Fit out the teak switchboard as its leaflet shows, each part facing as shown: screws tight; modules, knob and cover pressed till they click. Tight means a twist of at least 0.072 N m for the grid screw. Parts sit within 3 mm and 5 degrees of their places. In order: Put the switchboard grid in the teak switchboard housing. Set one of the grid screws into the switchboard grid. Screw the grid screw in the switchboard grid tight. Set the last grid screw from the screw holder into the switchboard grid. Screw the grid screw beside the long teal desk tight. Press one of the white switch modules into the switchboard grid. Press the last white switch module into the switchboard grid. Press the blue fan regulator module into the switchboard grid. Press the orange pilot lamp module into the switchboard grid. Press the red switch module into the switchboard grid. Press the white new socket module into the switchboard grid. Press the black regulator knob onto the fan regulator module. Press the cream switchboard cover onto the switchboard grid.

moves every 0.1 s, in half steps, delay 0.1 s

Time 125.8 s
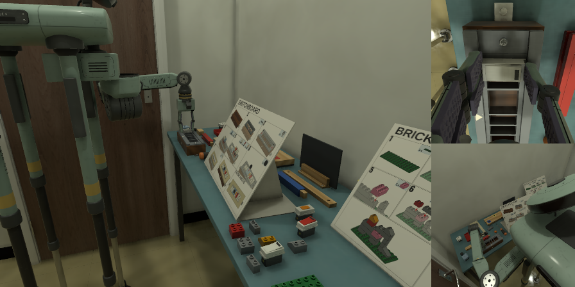C518 R463588573500600500595500531044e374534562

hold
hold
R500504500
R500498500
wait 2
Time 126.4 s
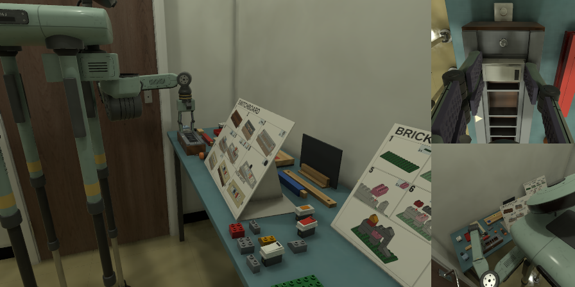C518 R463588573500600500595500531044e374534562

hold
hold
R500498500500500500514
hold
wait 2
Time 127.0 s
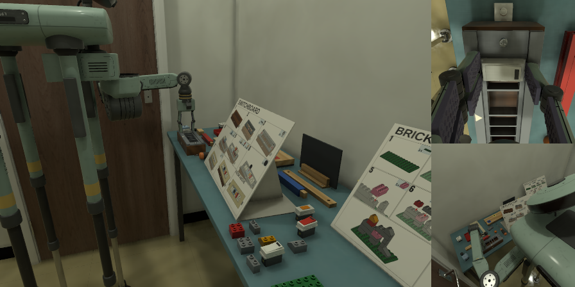C518 R463588573500600500595500531052e374534562

hold
hold
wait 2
R500478500
R501454498
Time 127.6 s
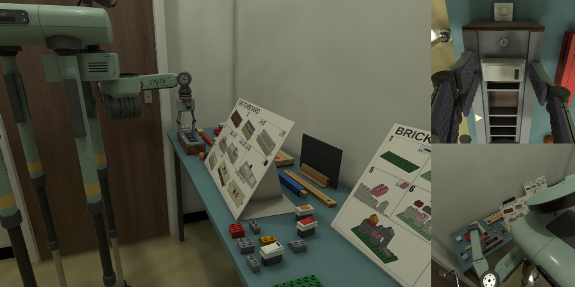C518 R463587573500600500595500531058e374534562

R502426496
R504412488500500500506
R512420461e511434492
R523438426e517422489
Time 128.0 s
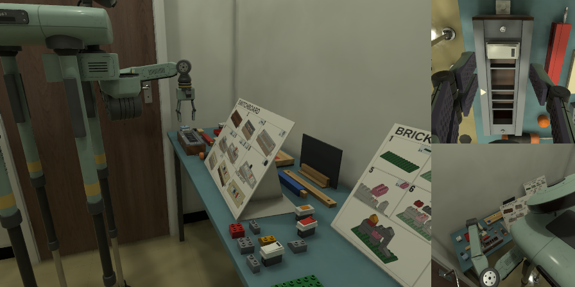C518 R464572571500600500595500531060e375527562

R535466396e527436496
R542490379e542466511
R544500371498498499500e557484521
R542500375
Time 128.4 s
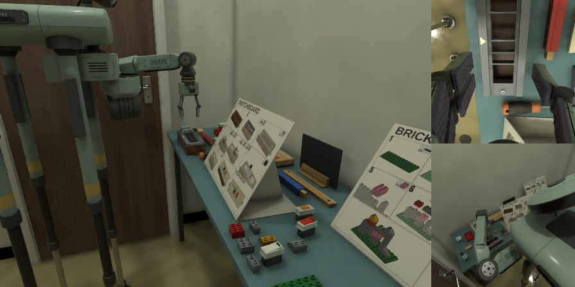C518 R471565549500600501595500531064e381514561

R543502373
R543502373e594472519
R544502371497498501500e615486523
R543500373e632498520
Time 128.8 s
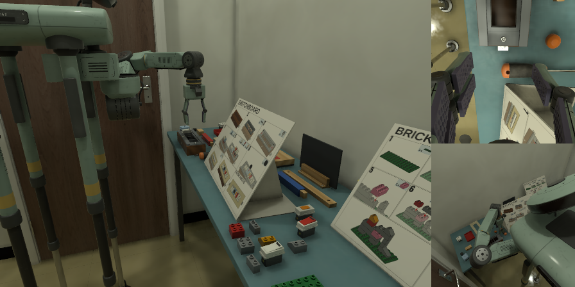C518 R479565523500600501595500532064e397508565

R543500369e651510515
R544502371e655506499
R545502370e664508481
R543500373498498499500e666514466
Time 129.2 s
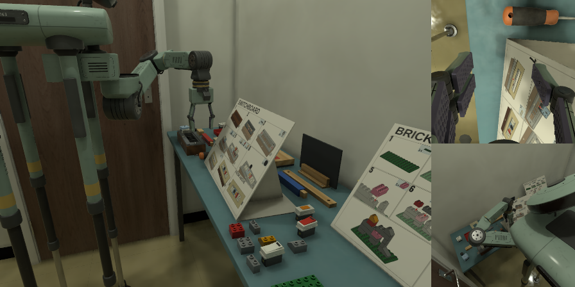C518 R488566496499600501595500533064e428508567

R543500373e659510449
R544502371e654510432
R545502370e644508416
R544502371e623498405
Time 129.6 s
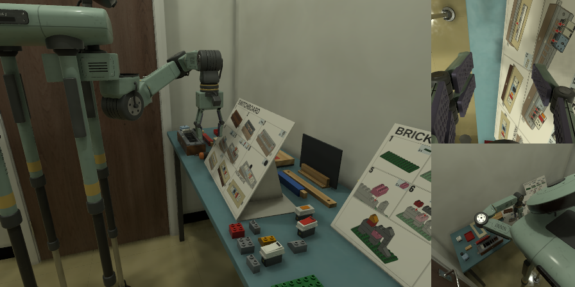C518 R496566469499600501594501533064e461509555

R544500371e616512397
R544500371498498499500e606518391
R544502371e588508386
R544502371e570494381
